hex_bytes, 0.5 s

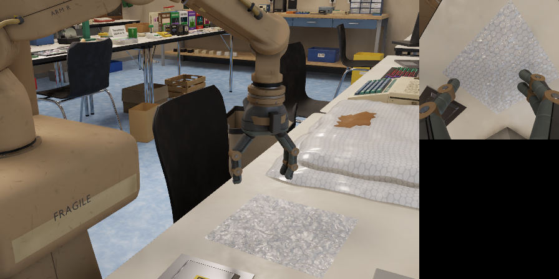R 90 291 676, 0 100 0, 95 0 30, 76, tips 0 -46 122, 10 44 123, -10 44 123. Camera 1122, 0 32 95, 100 0 0

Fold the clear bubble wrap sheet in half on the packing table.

7FE7FC9F680080080048C800800800800800800800800800
